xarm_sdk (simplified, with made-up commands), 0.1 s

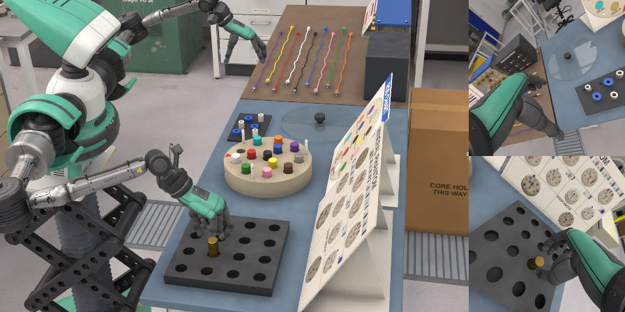R 498 -343 86, 0 0 -100, 100 6 0, 37, tips 15 21 125, 24 73 126, 7 73 126, -10 40 66, -21 39 60. L 429 444 182, 0 0 -100, -99 -13 0, 96, tips 15 12 123, 21 -106 124, 4 -106 125, -13 -107 122, -28 -104 102. Base. Camera 849 -1539 1039, -20 83 -52, 98 20 -5
right.set_servo_cartesian([497.9, -343.3, 86.1, -179.8, 0.0, 93.2])
right.set_gripper_position(325)
right.move_thumb(15.2, 21.0, 124.6)
right.move_index(24.2, 72.9, 125.8)
right.move_middle(6.6, 72.7, 125.5)
right.move_ring(-9.8, 40.0, 65.8)
right.move_little(-21.2, 38.9, 59.5)
left.set_servo_cartesian([429.1, 444.4, 181.7, 179.9, -0.1, -82.4])
left.set_gripper_position(850)
left.move_thumb(15.0, 12.0, 123.1)
left.move_index(21.1, -105.7, 124.2)
left.move_middle(4.0, -106.2, 125.3)
left.move_ring(-12.5, -106.9, 121.5)
left.move_little(-28.1, -104.4, 102.2)
base.move(0.0, 0.0, 0.0)

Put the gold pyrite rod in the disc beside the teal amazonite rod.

right.set_servo_cartesian([497.7, -342.2, 73.6, -179.7, 0.0, 93.2])
right.set_gripper_position(306)
right.move_thumb(14.5, 21.8, 124.6)
right.move_index(24.2, 70.9, 125.8)
right.move_middle(6.6, 71.7, 125.5)
right.move_ring(-9.9, 39.9, 65.7)
right.move_little(-20.9, 38.8, 59.6)
left.set_servo_cartesian([429.3, 444.5, 181.6, 179.9, -0.1, -82.4])
base.move(0.0, 0.1, 0.0)
